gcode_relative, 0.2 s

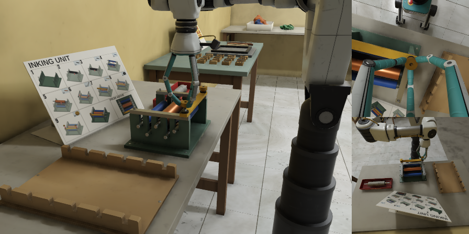R 376 3 166, 0 0 -100, 32 95 0, 23, tips 0 -16 199, 16 10 199, -15 9 198. Camera 179 836 457, 24 -90 -37, -97 -26 0

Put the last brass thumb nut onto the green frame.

G91 G1 X0.4 Y0.4 Z-3.8 A0.0 B0.0 C0.0 S8.0
